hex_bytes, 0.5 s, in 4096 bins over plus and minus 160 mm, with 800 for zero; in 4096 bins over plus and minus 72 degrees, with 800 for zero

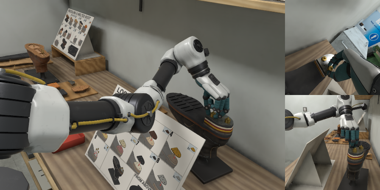R 251 420 742, 0 100 0, 84 0 -54, 13, tips 15 32 125, 24 60 126, 6 59 125, -10 41 66, -21 39 59. Base. Camera 658, 2 44 90, 100 -4 0

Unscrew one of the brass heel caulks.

80480E80B8047FE326FFF8078657DD7F67D07E48007D47F18018007CB8068077C9800800800
